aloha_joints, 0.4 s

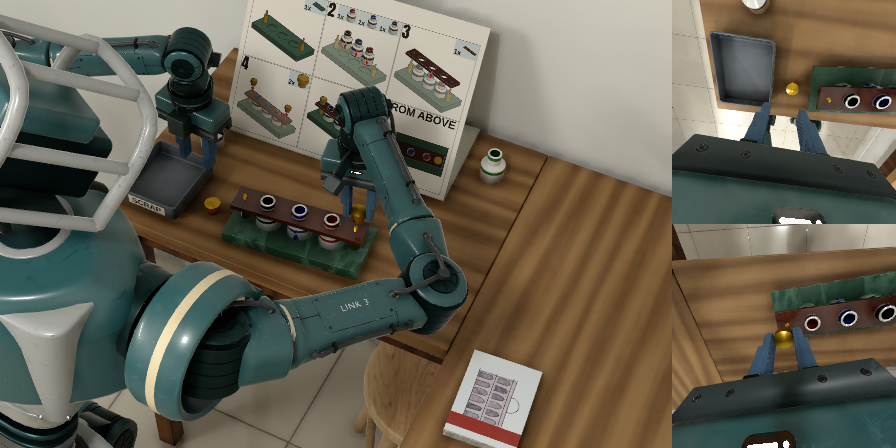R joints 72 32 -68 88 73 -102 -145, 510 -163 114, 0 -2 -100, -27 96 -2, 26. L joints 77 30 -75 99 80 -100 66, 457 107 131, 0 0 -100, 0 -100 0, 37. Torso joints 354. Base. Camera -505 -719 1412, 56 33 -76, 53 -85 2
[1.342, 0.530, -1.309, 1.729, 1.399, -1.748, 1.159, 0.33, 1.250, 0.561, -1.189, 1.537, 1.280, -1.776, -2.524, 0.23, 0.354, 0.000, 0.000, 0.000]

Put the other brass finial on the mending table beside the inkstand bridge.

[1.343, 0.530, -1.308, 1.729, 1.399, -1.749, 1.160, 0.33, 1.239, 0.602, -1.151, 1.518, 1.278, -1.791, -2.299, 0.21, 0.354, 0.000, 0.000, 0.000]
